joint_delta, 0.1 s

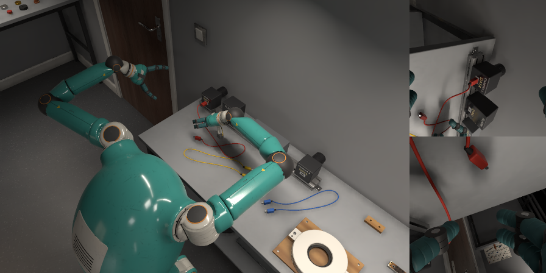R joints 121 39 -84 92 -59 37 80, 472 187 94, -8 75 -65, -96 12 26, 39, tips 0 -29 145, 12 28 147, -12 27 147. L joints 135 141 -95 125 -71 54 13, 437 441 192, 72 -25 -65, 69 13 71, 126, tips 0 75 145, 12 -74 147, -12 -74 147. Torso joints 384. Base. Camera -222 -583 1165, 45 49 -75, 73 -68 0

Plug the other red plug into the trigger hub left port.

R528505481530462516477499t500500500i500500500m500500500 B500500500
